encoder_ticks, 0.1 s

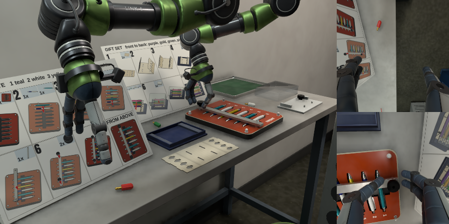R joints -50 35 41 26 -98 46, 392 221 56, 9 2 -100, 99 4 9, 37, tips 0 -28 145, 12 26 147, -12 26 147. L joints 80 38 56 -40 -95 -91, 120 829 186, 0 0 -100, -99 13 0, 126, tips 0 75 145, 12 -74 147, -12 -74 147. Torso joints 816. Base. Camera -395 1100 449, 69 -64 -34, -68 -73 -1
1474,2442,2509,2341,929,2571,37,0,-28,145,12,26,147,-12,26,147,2954,2479,2690,1591,967,1018,126,0,75,145,12,-74,147,-12,-74,147,816,0,0,2048

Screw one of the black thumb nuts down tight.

1468,2465,2468,2297,896,2476,37,0,-27,145,12,26,147,-12,26,147,2954,2477,2695,1591,966,1017,126,0,75,145,12,-74,147,-12,-74,147,816,0,0,2048
